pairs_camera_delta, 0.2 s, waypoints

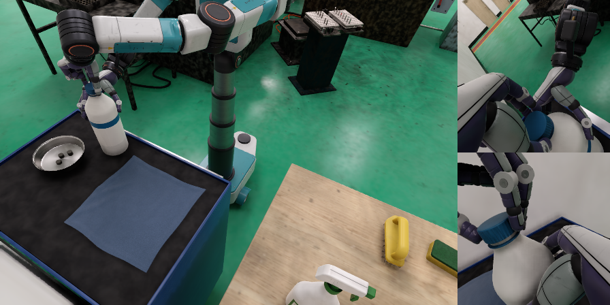R -387 -125 830, 30 94 -14, -92 26 -28, 80, tips 15 0 123, 21 98 121, 4 93 123, -13 91 120, -28 92 103. L -379 -185 761, -5 65 75, 67 58 -46, 36, tips 15 -20 122, 24 -70 123, 6 -71 123, -8 -29 64, -17 -31 56. Camera 779, 5 -66 -75

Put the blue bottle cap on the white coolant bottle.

R: position x=+0 y=+0 z=+0 rotation rx=-0.5 ry=-0.4 rz=-0.3 grip=-15 thumb thumb_x=+1 thumb_y=+32 thumb_z=-3 index index_x=+1 index_y=-11 index_z=+2 middle middle_x=+0 middle_y=-11 middle_z=-1 ring ring_x=+0 ring_y=-5 ring_z=+0 little little_x=+0 little_y=+0 little_z=+0 | L: position x=+0 y=+0 z=-1 rotation rx=-0.1 ry=-0.1 rz=-0.4 grip=+18 thumb thumb_x=+0 thumb_y=+7 thumb_z=+0 index index_x=+0 index_y=-12 index_z=+0 middle middle_x=+0 middle_y=-11 middle_z=+0 ring ring_x=+0 ring_y=-1 ring_z=+6 little little_x=+0 little_y=+0 little_z=+8
